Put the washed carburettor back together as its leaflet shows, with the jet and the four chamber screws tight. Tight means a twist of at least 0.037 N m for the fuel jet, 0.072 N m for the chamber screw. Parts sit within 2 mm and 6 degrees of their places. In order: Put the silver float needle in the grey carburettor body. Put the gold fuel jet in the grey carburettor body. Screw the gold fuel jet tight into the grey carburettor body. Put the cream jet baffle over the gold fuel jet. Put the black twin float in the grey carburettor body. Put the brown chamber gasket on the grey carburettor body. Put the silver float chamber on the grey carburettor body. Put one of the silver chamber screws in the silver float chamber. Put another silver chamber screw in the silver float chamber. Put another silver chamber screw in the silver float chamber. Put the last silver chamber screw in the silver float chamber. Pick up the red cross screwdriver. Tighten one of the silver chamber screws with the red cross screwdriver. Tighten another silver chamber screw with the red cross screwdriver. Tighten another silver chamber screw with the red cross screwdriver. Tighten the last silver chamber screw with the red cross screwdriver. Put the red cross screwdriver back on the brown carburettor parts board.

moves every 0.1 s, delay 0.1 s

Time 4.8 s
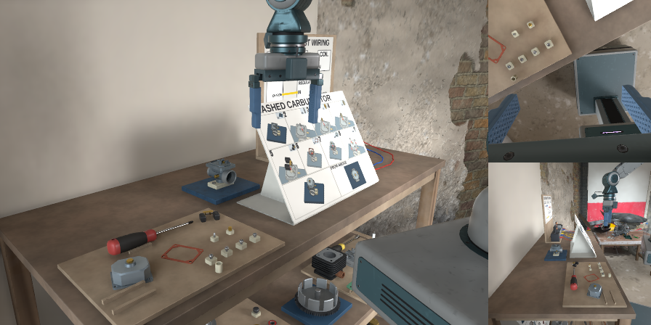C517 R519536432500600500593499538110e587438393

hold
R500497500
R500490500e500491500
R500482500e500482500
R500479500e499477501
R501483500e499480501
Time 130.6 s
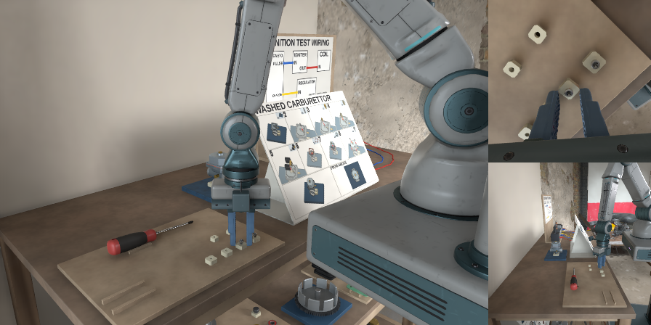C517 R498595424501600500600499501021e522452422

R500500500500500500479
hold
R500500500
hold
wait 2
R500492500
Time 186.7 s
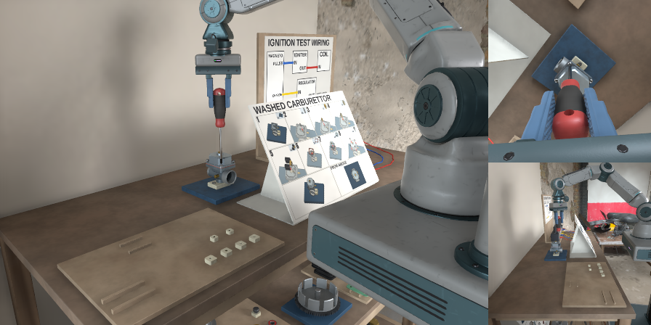C517 R483539499500600501400500495031e564460471

R500504499
hold
hold
R498505500499523500500
R496505500499545500500e490496493
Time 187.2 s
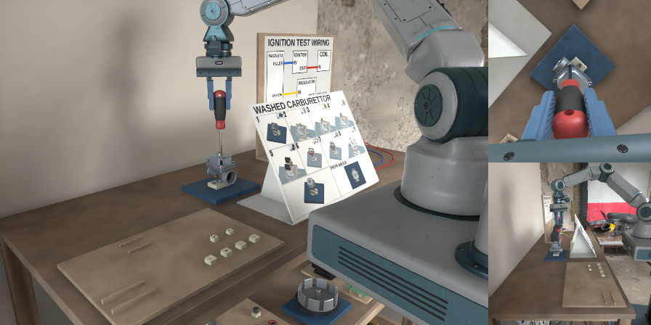C517 R483540499500600501400500496031e563460471

R495505501500557500500e487495491
R495506501499558500500
R496506503499559500500
R497506503499559500500
R498506503499559500500
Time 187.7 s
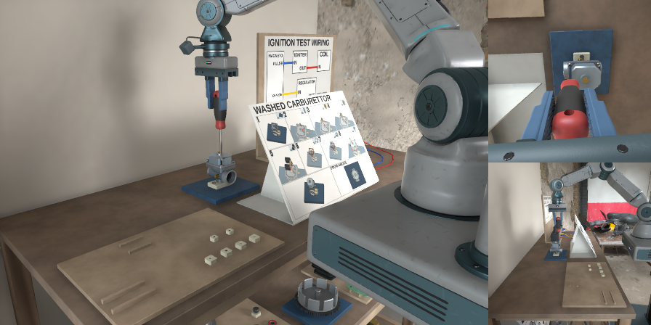C517 R481540500500600501432499574031e558457466

R498506504499558500500
R499506505499558500500
R500506505499559500500e491499495
R501506505499559500500
R503506505499559500500
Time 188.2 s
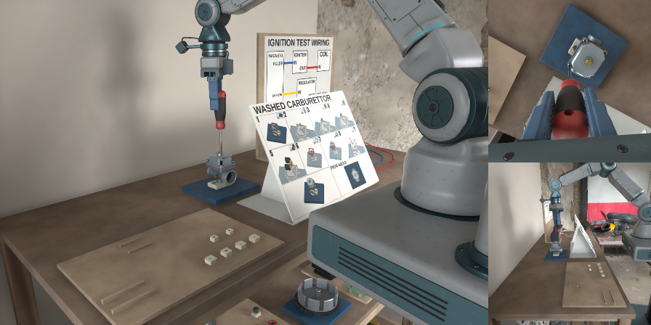C517 R481540503501600501535499594031e552454460

R504506504499558500500
R504506502500558500500
R505506501500559500500
R505506500499557500500
R504506500499544500500
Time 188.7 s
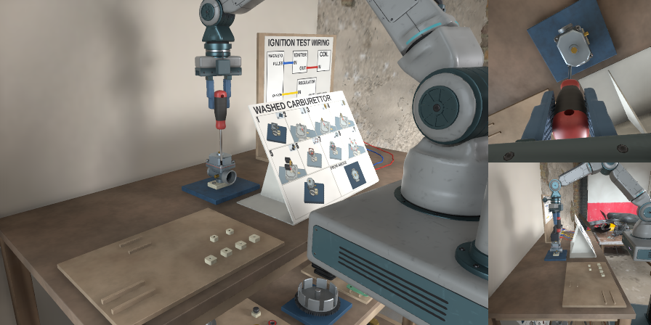C517 R483540505500600500595500531031e549452456

R497500500500483500500
R496500500
hold
hold
hold
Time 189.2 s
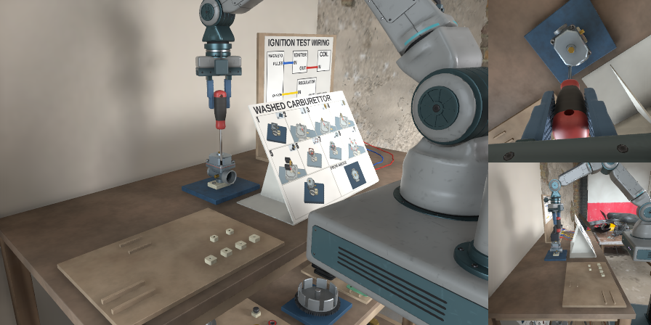C517 R483540505501600499596500527031e549451455

R499496499500498500500
R498490499500494500500
R498482498500483500500
R497474499500473501500
R499478501500466500500
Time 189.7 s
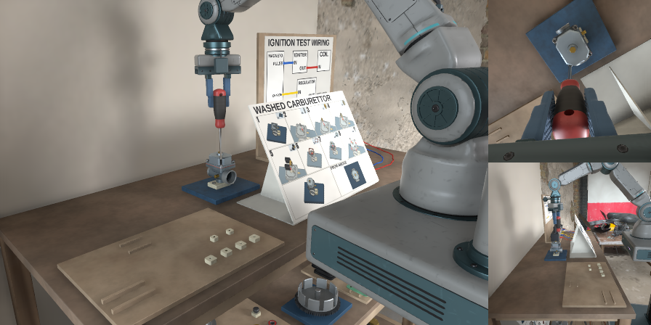C517 R482537505501600500593499537031e549451455

R497484506500462500500
R496490510500458500500e504509514
R496495514500455500500
R497499518500455499500
R497500518500457499500
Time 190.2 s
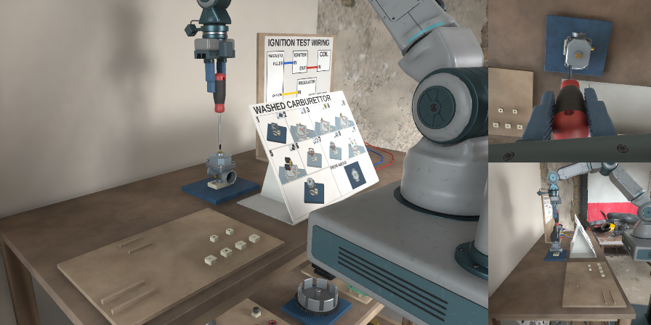C517 R480529508500600500549500587031e552453459

R497500515500460500500
R498499514500462500500
R499500513500459500500
R499502513500455500500
R500507510501455500500
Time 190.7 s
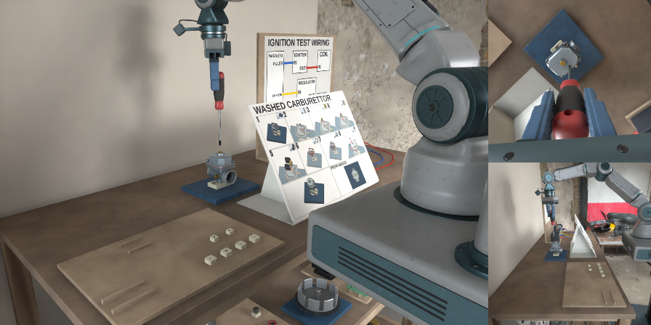C517 R479529516501600500479500598031e551461466

R501512506501458500500e507510512
R501511502500469500500
R502508500500480500500
R501503499500491500500
R500501499
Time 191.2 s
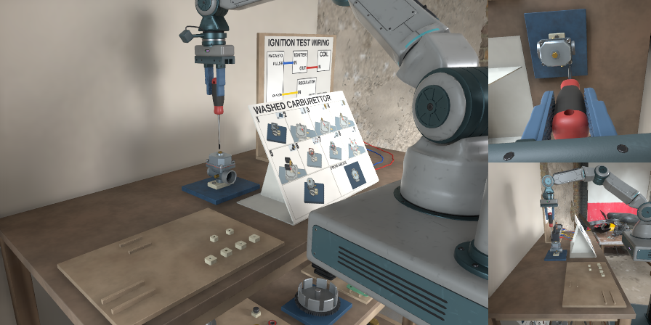C517 R479533519500600501426500567031e553465471

hold
R500500500500500500500
hold
R500501500500499500500
R500504500
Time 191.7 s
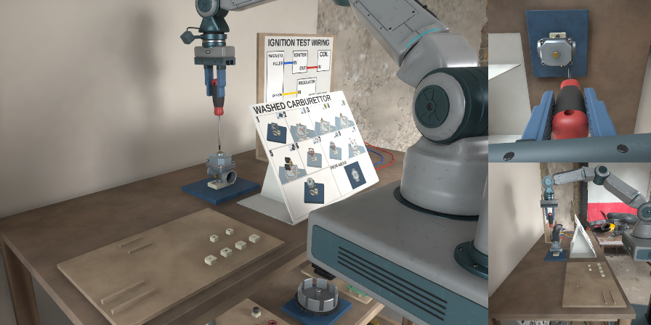C517 R479534518500600501424499565031e553465471

R500507500500498500500
R501508500500498500500
R501509500
R501511500
R500510501500512500500
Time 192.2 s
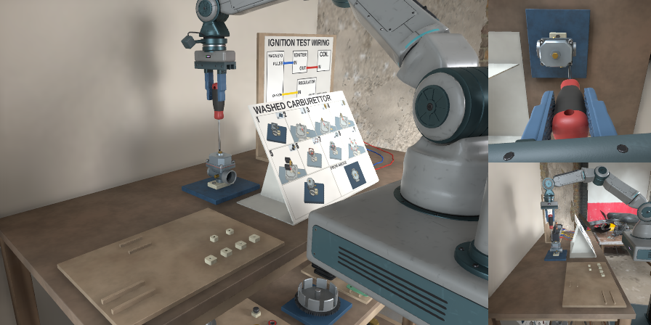C517 R479537518500600501422500563031e553466472

R498506503500534500500
R497505504500552500500
R498505505500559500500
R499505505500560500500
R500505506500560500500
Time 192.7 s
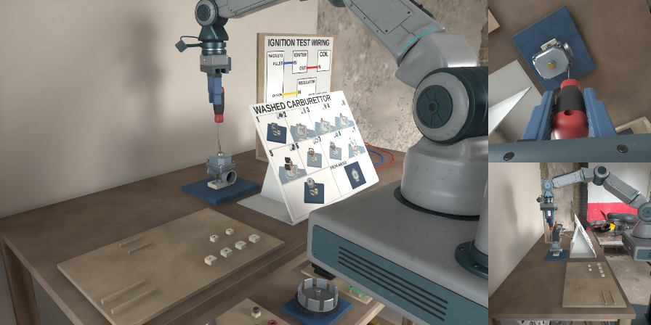C517 R478539520501600501472499596031e549465470

R500505506500560500500e492501497
R501505505500560500500
R503505504500560500500
R504505503500560500500
R504505502500560500500
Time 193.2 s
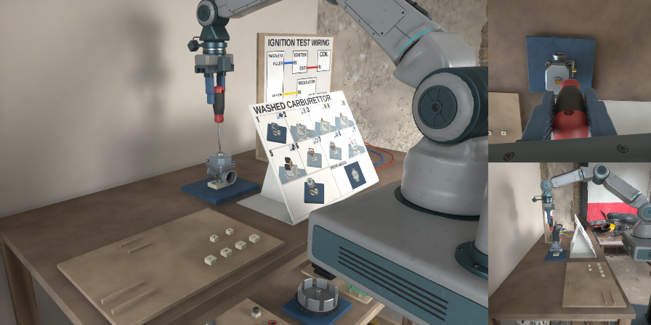C517 R479539523501600500568500573031e545465467

R504505502500560500500
R504505501500560500500
R505505500500559500500
R505505498500559500500
R505505497500560500500e498493491
